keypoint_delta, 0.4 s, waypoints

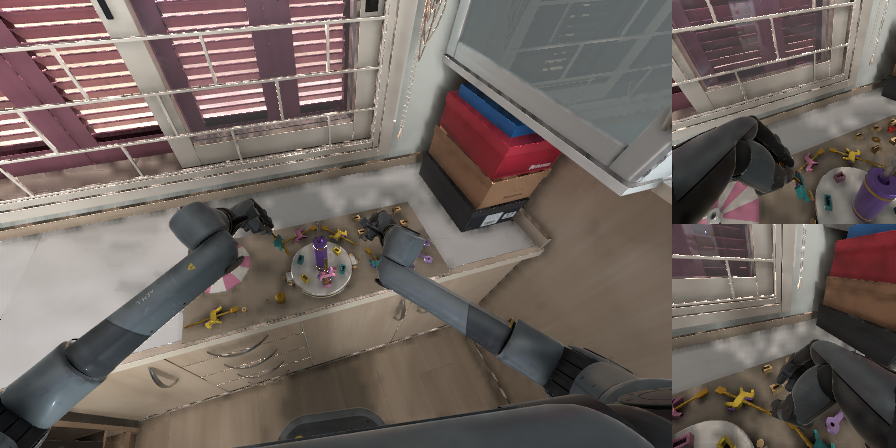R 88 629 483, -49 83 27, 49 0 87, 22, tips 17 28 123, 25 66 124, 6 66 124, -13 40 66. L -174 545 430, 43 90 12, 26 0 -97, 0, tips 17 -40 123, 24 -54 124, 6 -52 124, -13 -41 62. Base. Camera 731, 0 78 63, 100 0 0

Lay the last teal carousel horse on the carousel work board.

R501501500497499496502499504t500500500i500500500m500500499r500500499 L478511498502494539492493534t500499500i500501499m500501500r500500500 B500500500
